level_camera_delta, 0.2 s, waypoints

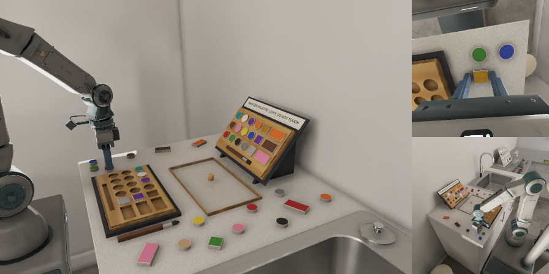R -329 431 903, 0 100 0, -36 0 93, 39. Base. Camera 447, -1 36 93, 100 4 0

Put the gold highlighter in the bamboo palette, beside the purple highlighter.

R500499501500500500492 B500500500
